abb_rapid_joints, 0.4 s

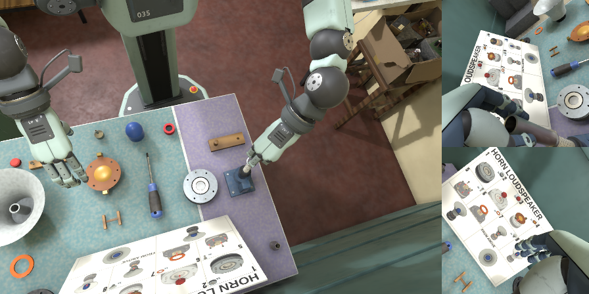R joints 165 -19 -38 115 -43 -18 3, 483 -264 313, 0 0 -100, 100 0 0, 81, tips 13 -10 103, 18 89 104, 3 89 105, -11 90 102. L joints 135 13 23 74 -11 -48 -51, 589 81 263, -3 -1 -100, -42 91 0, 14, tips 12 -25 105, 20 -51 106, 5 -53 105, -9 -36 47. Torso joints 679. Base. Camera 713 -120 807, -28 22 -93, 38 92 10
T_ROB_R: MoveAbsJ [164.5,-19.5,-38.1,115.5,-42.9,-17.6,3.0], vmax, fine, tool0;
T_ROB_R: g_MoveTo 80.6;
T_ROB_R: Set_thumb [12.5,-10.3,103.3];
T_ROB_R: Set_index [17.8,89.0,104.3];
T_ROB_R: Set_middle [3.3,89.5,105.3];
T_ROB_R: Set_ring [-10.6,89.9,102.2];
T_ROB_L: MoveAbsJ [135.4,13.2,23.4,73.8,-10.8,-47.5,-51.1], vmax, fine, tool0;
T_ROB_L: g_MoveTo 14.3;
T_ROB_L: Set_thumb [11.8,-25.2,104.9];
T_ROB_L: Set_index [20.0,-51.4,106.4];
T_ROB_L: Set_middle [5.1,-52.8,105.3];
T_ROB_L: Set_ring [-8.6,-35.8,47.1];
Set_torso [679.5];
Set_base [0.0,0.0,0.0];

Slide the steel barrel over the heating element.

T_ROB_L: MoveAbsJ [134.7,13.0,23.1,74.5,-11.0,-46.1,-51.5], vmax, fine, tool0;
T_ROB_L: g_MoveTo 0.4;
T_ROB_L: Set_thumb [13.2,-38.1,101.0];
T_ROB_L: Set_index [19.0,-43.9,103.8];
T_ROB_L: Set_middle [5.0,-48.0,103.5];
Set_base [-0.2,0.0,0.0];
